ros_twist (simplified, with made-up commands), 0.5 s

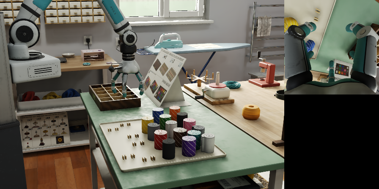R 490 -127 952, 0 1 -100, 77 63 1, 123, tips 0 -72 147, 65 -21 147, 40 55 147, -40 55 147, -65 -21 147. Base. Camera -382 -1441 1396, 56 78 -28, 81 -59 -1

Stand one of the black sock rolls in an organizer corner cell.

twist: {linear: {x: -0.060, y: -0.218, z: 0.000}, angular: {x: -0.01, y: 0.00, z: -0.48}}
gripper: {position: 0.086}
thumb: {thumb_x: 0.000, thumb_y: 0.027, thumb_z: 0.000}
index: {index_x: -0.034, index_y: 0.011, index_z: 0.000}
middle: {middle_x: -0.021, middle_y: -0.027, middle_z: 0.000}
ring: {ring_x: 0.021, ring_y: -0.027, ring_z: 0.000}
little: {little_x: 0.033, little_y: 0.010, little_z: 0.000}
cmd_vel: {linear: {x: 0.000, y: 0.000}, angular: {z: 0.000}}
